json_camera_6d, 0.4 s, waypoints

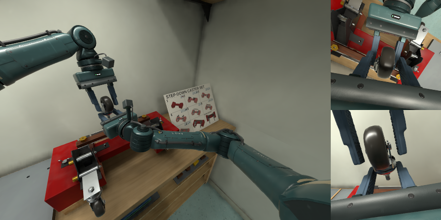R -229 15 440, -76 -34 55, 65 -38 66, 43. L -214 -19 406, 18 91 37, -63 39 -67, 53. Base. Head -15 31. Camera 522, 0 -86 -52
{"right": {"position": [-0.229, 0.015, 0.440], "rotation": [0.009, -0.860, -0.511, 0.646, -0.385, 0.659], "gripper": 0.043}, "left": {"position": [-0.214, -0.019, 0.406], "rotation": [0.756, 0.110, -0.645, -0.629, 0.392, -0.671], "gripper": 0.053}, "base": [0.000, 0.000, 0.000], "head": [-0.269, 0.541]}

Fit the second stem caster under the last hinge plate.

{"right": {"position": [-0.229, 0.015, 0.440], "rotation": [0.010, -0.859, -0.511, 0.645, -0.385, 0.660], "gripper": 0.033}, "left": {"position": [-0.216, -0.028, 0.402], "rotation": [0.756, 0.110, -0.645, -0.629, 0.393, -0.671], "gripper": 0.056}, "base": [0.000, 0.000, 0.000], "head": [-0.268, 0.542]}
